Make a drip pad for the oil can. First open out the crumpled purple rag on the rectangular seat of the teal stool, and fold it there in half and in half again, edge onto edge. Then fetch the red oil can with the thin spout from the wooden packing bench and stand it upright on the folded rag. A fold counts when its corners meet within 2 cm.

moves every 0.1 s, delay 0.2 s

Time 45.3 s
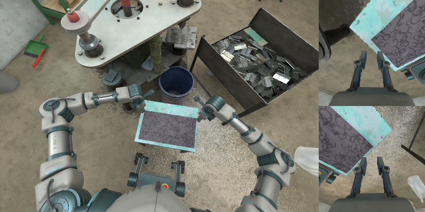C569 R561696305500600499583500556029e612642242 L471696322500600500557500418029e399625292 E510569

R499523501 L502522500e509510501
R499520500 L500520499e507507501
R500511499 L500511499e504506500
R500503499
hold
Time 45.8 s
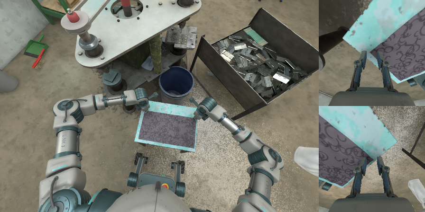C569 R559709309500600500582500557029e607648244 L475709324500600500557500418029e405631293 E510569

hold
hold
R500499499 L500500500
R500500499 L499501499
R500501500 L500501499
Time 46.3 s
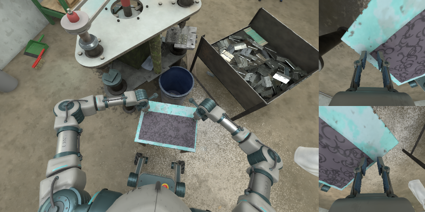C569 R559710308500600501582500557029e607648244 L475710323500600501557501418029e405631293 E510569

R500501500 L500501499
hold
hold
R498501498500499499492 L500501498500500500492
R497501497500499499484 L501501497500500500484
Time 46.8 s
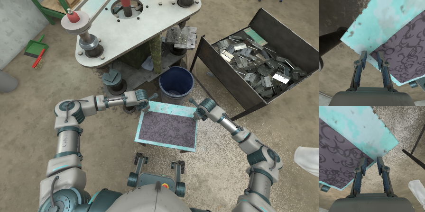C569 R559711309500600501582500557029e607648244 L475711324500600501557500418029e405632293 E510569

R497501497 L502501497
R498501498500500500493 L501501497500500500491
R497501497500500500494 L501501496500500500494
R497501497 L501500496
R497501497500500500495 L501500496500500501495
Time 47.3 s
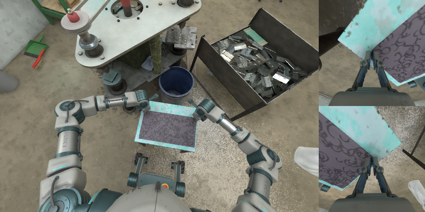C569 R557711308500600501582500557004e607649244 L476711323500600500557500418004e405632293 E510569

R497501496 L501500496
hold
hold
L500500499
hold
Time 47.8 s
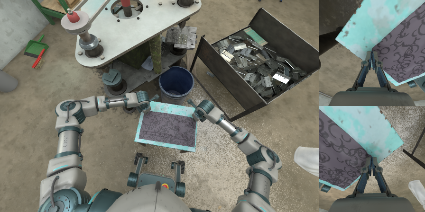C569 R556711307500600501582499557001e607649244 L477711321500600500557501418002e406633293 E510569

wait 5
R498493496499494500500 L500492496500506500500
R497484494499487500500 L500483493500512500500
R497477493500484500500 L500477492500516500500
R497476492500483500500 L500476491500517500500
R497477491499482500500 L500477491500518500500
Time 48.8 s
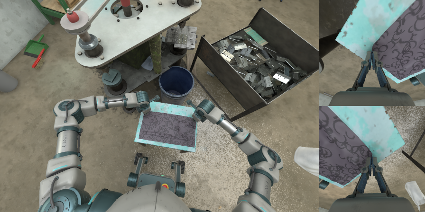C569 R556708305500600500576500565001e607647243 L477708320500600501549501413002e405631293 E510569

R496477491499482500500 L499477490500518500500
R496480487499482500500 L499480486499518500500
R496483484500482500500 L498483483499518500500e496490500
R495486482499482500500 L497486482500518500500e495490500
R495487481499482500500 L497487481500518500500
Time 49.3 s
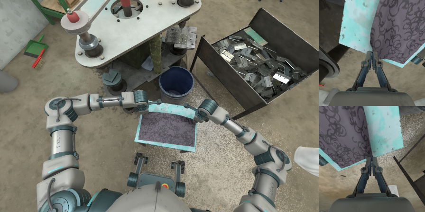C569 R554696301500600501551499586001e611642243 L476696314500600501518501402002e401625293 E510569

R495490480499482500500e506493497 L497491479499517500500
R495493479499483501500 L497493478499517500500
R495496478499483501500 L497496477500518500500
R495499478499482500500 L497499477500518501500
R495501478499482500500 L497502477499518501500
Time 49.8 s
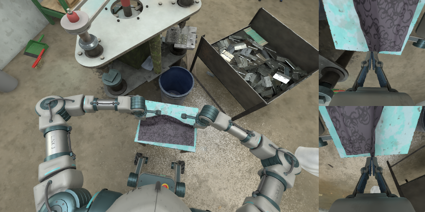C569 R552691291500600500519500598001e615639241 L475691304501600501485501401002e397621292 E510569

R496504478499482500500 L496504478499518500500
R496507479500482500500 L496506479500518499500
R496509480500482500500 L497509479500517500500
R496512481499482500500 L497512481500517500500
R497514482499482501500 L497514482500518500500
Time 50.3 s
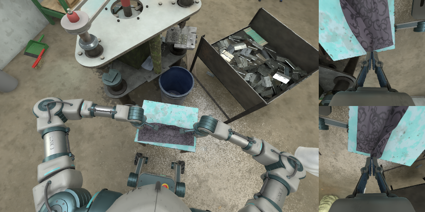C569 R549693279500600500485500599001e617639237 L473693292500600500452501412002e395622291 E510569

R498518484499483501500 L496518484500518500500
R499520486500483500500 L497520487500518500500e502506500
R500521488500484500500 L497521489500516500500
R500517491500487500500 L497517491500513500500
R500510494500492500500 L498510494500507500500
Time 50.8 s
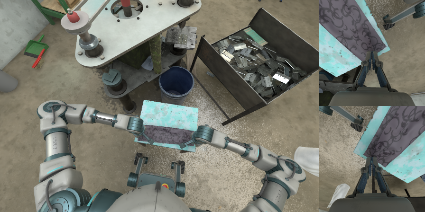C569 R547702270500600499453501588001e618642233 L471702284500600500426500432002e395626290 E510569

hold
hold
hold
hold
hold
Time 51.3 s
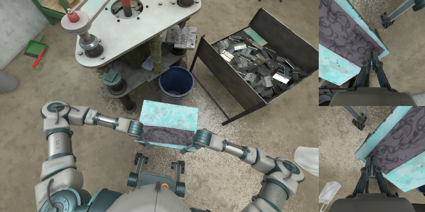C569 R547708268500600499442501582001e618644232 L470708282500600500419500442002e395628290 E510569

hold
hold
hold
L500498499500501500500
hold
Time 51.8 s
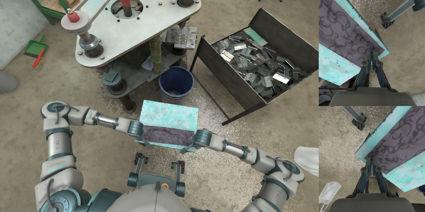C569 R547707268500600499442501582001e618644232 L470708282500600500419500442002e395628290 E510569

hold
hold
hold
hold
hold
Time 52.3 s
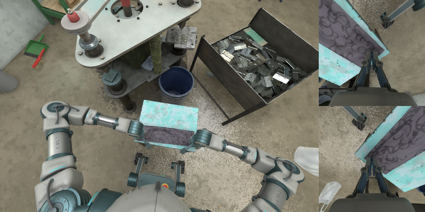C569 R547707268500600499442501582001e618644232 L470707281500600500418500442002e395628290 E510569

hold
hold
hold
hold
L499499500
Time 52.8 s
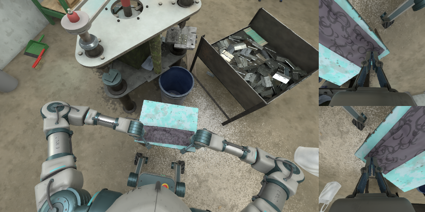C569 R547707268500600499442501582001e618644232 L470707281500600500418500442002e395628290 E510569

hold
hold
hold
hold
hold
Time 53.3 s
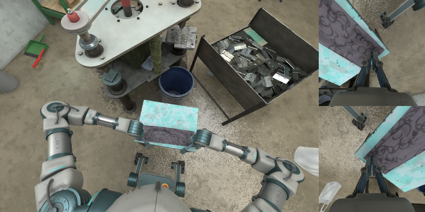C569 R547707268500600499442501582001e618644232 L470708282500600500418500442002e395628290 E510569

hold
hold
hold
hold
hold
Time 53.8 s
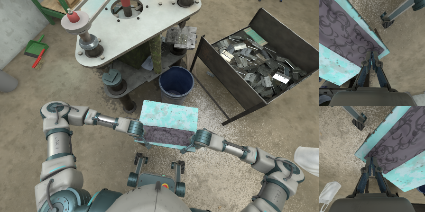C569 R547707268500600499442501582001e618644232 L470708282500600500418500442002e395628290 E510569

hold
hold
hold
hold
hold
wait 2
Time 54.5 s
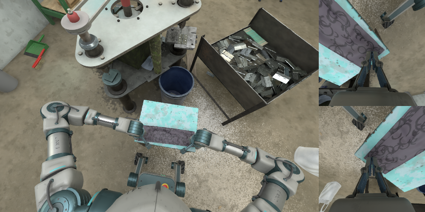C569 R547707268500600499442501582001e618644232 L470708282500600500418500442002e395628290 E510569

hold
hold
hold
hold
hold
hold
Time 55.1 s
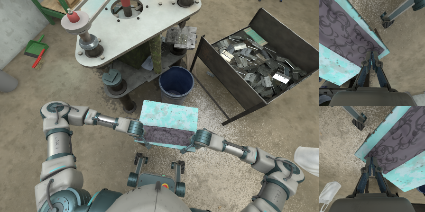C569 R547707268500600499442501582001e618644232 L470708282500600500418500442002e395628290 E510569

hold
hold
hold
hold
hold
